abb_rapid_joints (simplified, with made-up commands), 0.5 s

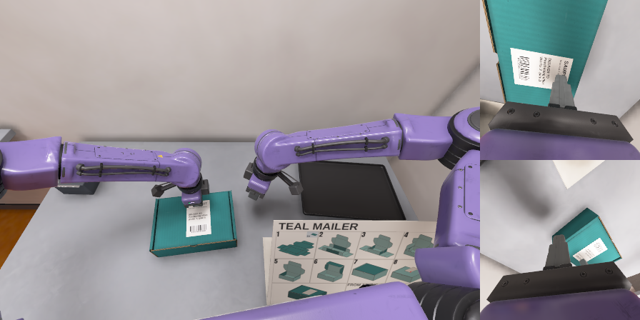R joints 102 45 65 120 -67 -73 35, 411 -99 173, 1 17 -98, -85 53 9, 0. L joints 105 25 54 107 -69 -67 4, 442 74 114, 3 0 -100, 100 -4 3, 0. Torso joints 829. Base. Head -9 53. Camera 124 -12 739, 59 -9 -80, -16 -99 0
T_ROB_R: MoveAbsJ [102.2,45.0,65.4,120.4,-67.2,-73.4,35.3], v10, fine, tool0;
T_ROB_R: g_MoveTo 0.0;
T_ROB_L: MoveAbsJ [104.5,24.6,53.8,106.7,-68.6,-67.1,3.7], v10, fine, tool0;
T_ROB_L: g_MoveTo 0.0;
Set_torso [829.0];
Set_base [0.0,0.0,0.0];
Set_head [-9.0,52.9];

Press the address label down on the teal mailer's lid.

T_ROB_R: MoveAbsJ [102.2,45.0,65.5,120.2,-67.1,-73.4,35.1], v10, fine, tool0;
T_ROB_R: g_MoveTo 0.1;
T_ROB_L: MoveAbsJ [103.2,23.6,52.5,106.3,-70.8,-65.0,4.2], v40, fine, tool0;
T_ROB_L: g_MoveTo 0.2;
Set_base [0.2,0.0,0.0];
